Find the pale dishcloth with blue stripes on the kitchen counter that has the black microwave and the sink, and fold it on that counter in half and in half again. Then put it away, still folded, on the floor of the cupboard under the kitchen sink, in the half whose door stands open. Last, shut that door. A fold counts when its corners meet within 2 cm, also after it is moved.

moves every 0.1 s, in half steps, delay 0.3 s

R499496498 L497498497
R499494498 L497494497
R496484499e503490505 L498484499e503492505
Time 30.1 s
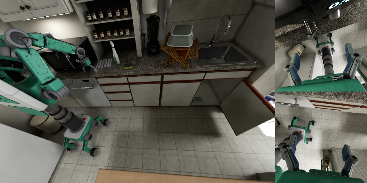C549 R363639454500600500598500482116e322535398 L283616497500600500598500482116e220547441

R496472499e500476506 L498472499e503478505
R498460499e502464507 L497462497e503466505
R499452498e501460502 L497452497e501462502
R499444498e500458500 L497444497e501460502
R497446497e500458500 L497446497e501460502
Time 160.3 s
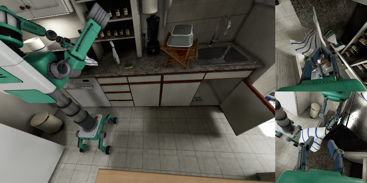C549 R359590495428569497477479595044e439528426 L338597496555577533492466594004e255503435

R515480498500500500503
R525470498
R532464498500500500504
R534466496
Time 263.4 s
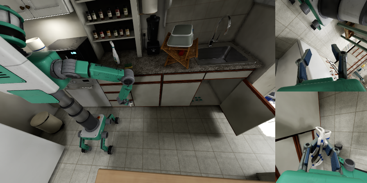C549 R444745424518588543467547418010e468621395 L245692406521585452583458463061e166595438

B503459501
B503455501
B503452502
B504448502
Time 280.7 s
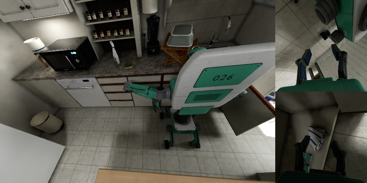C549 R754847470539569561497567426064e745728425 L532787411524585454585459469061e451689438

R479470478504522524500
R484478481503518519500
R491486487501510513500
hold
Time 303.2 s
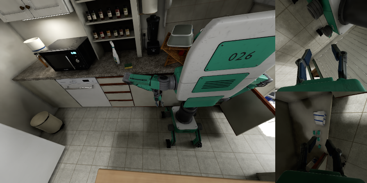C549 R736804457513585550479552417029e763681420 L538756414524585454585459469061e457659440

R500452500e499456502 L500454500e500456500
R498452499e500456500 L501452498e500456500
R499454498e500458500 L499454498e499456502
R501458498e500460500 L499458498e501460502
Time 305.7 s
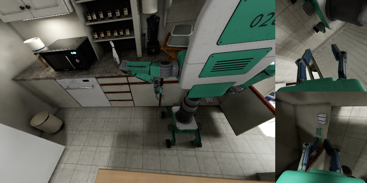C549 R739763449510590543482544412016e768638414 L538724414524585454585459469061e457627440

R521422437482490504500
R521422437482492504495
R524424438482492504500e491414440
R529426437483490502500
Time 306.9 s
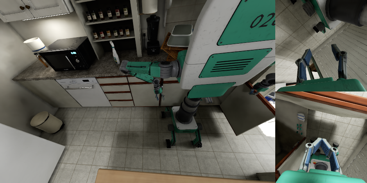C549 R760717407500600509493509401000e766583383 L538724414524585454585459469061e457627440

R571468448494500509500
R577480458497500518500
R585492466500500523500
R588502471500500525500
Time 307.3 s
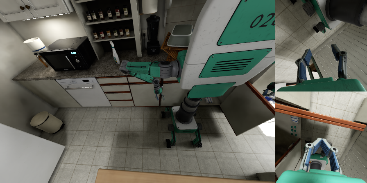C549 R773708394499600501494501400000e762571393 L538724414524585454585459469061e457627440

R581514476502500525500
R567526480502500523500
R543542486501500513500
R523554491
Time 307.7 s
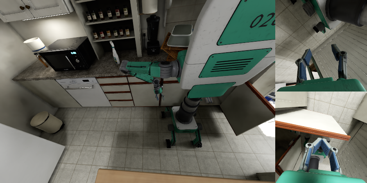C549 R791708387482598501494500400000e765578407 L538724414524585454585459469061e457627440

R507566496
R500572500501500498500
R496578499
R494578500
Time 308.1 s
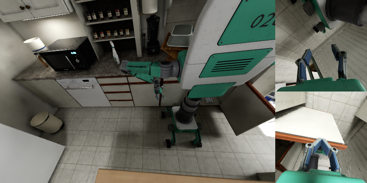C549 R800718385474596501494500400000e770594404 L538724414524585454585459469061e457627440

R494566498
R496550499
R498526499
hold
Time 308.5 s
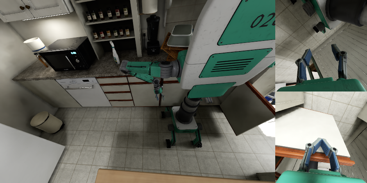C549 R799735385474596501494500400000e772608400 L538724414524585454585459469061e457627440

hold
R498496499
hold
R484496500501500502500
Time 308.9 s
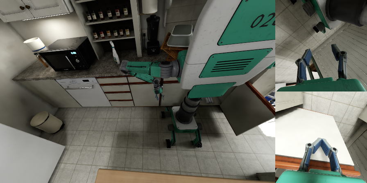C549 R799741385474597501494500400000e773615398 L538724414524585454585459469061e457627440

R465496501503500503500
R444496502505500505500
R429496504506500508500
R420498506508500508500e499484510
R416498507508502508500
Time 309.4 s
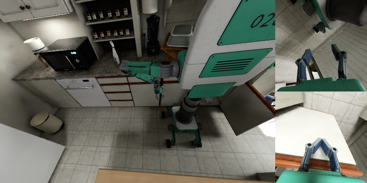C549 R796741385473596502494501400000e773614398 L538724414524585454585459469061e457627440

R417496507508502508500 L498498499
R419496516512502509500
R419498518516502510500
R420498521516502510500
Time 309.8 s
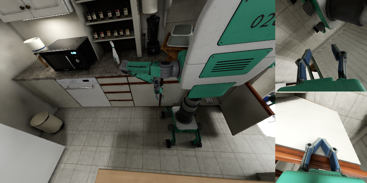C549 R780741386468594507493505400000e773610400 L538724414524585454585459469061e457627440

R423496527516502510500
R424496532518502509500
R427498535521504506500
R428498537521504506500
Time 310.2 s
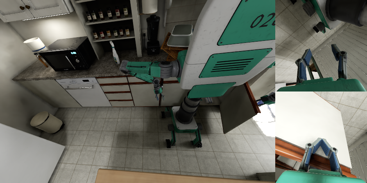C549 R763741391462591517491515402000e773609399 L538724414524585454585459469061e457627440

R431498542520504503500
R433496544520504501500
R434496549521504499500
R437498552521506497500
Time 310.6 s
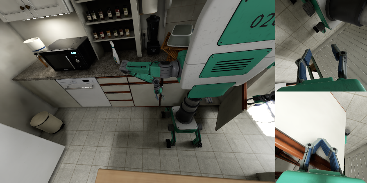C549 R748741398458586530487528405000e773611397 L538724414524585454585459469061e457627440

R442498555520506495500
R444498556520506493500
R447496561519506492500
R450496564517506490500
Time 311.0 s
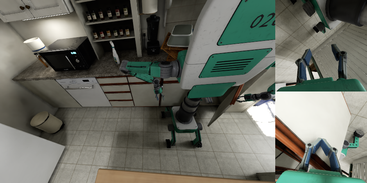C549 R734741409460580544484542410000e773615397 L538724414524585454585459469061e457627440

R456496567516506488500
R458498567516506486500
R461496568516508486500e494542500
R465496570514508485500
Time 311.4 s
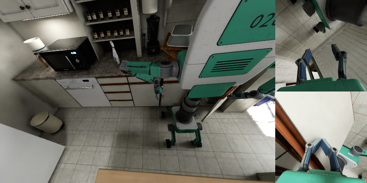C549 R723741422467576556483554418000e772622397 L538724414524585454585459469061e457627440

R472498561512508485500
R477496558510506486500
R483496551507506487500
R484496552509506488500
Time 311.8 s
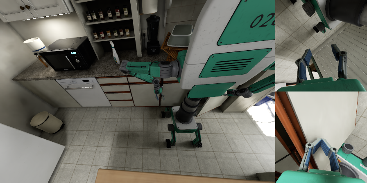C549 R715741436478572566485564425000e771630398 L538724414524585454585459469061e457627440

R484498552509506488500
R489498551508506486500
R491496551506506485500e488534507
R491496551505506487500
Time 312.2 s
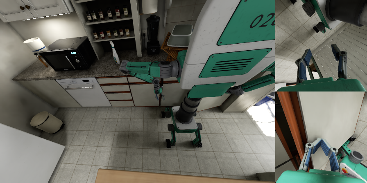C549 R711741448488569571488570430000e769638400 L538724414524585454585459469061e457627440

R493498542505506489500
R495496534504504491500
R497496520
hold
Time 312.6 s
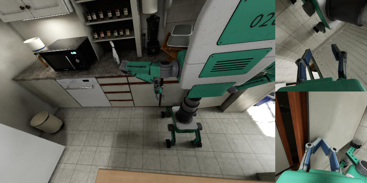C549 R709741460497566575493574434000e767645402 L538724414524585454585459469061e457627440

R501498498
hold
hold
hold
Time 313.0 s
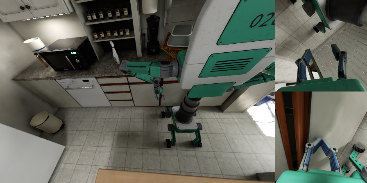C549 R708741465502565576495576435000e766648404 L538724414524585454585459469061e457627440

hold
R499498498
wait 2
R507494473501500498520
R516492446501500498540
R520490433
R519488435502500501540
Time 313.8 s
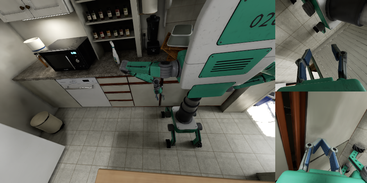C549 R708741464501565576494576435000e766648404 L538724414524585454585459469061e457627440

R519488435500500500540
R518490439500500500521e507478479
R512494462
hold
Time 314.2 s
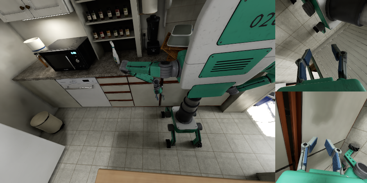C549 R712740452502565576495576435038e768643401 L538724414524585454585459469061e457627440

hold
R498498499
hold
hold
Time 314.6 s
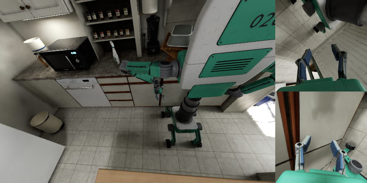C549 R714739444502565576495576435059e769640398 L538724414524585454585459469061e457627440

hold
hold
hold
hold
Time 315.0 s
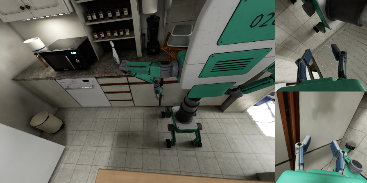C549 R714739444502565576495576435059e769640398 L538724414524585454585459469061e457627440

hold
hold
hold
hold
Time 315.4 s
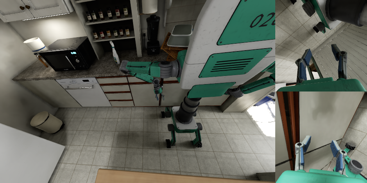C549 R714739444502565576495576435059e769640398 L538724414524585454585459469061e457627440

done
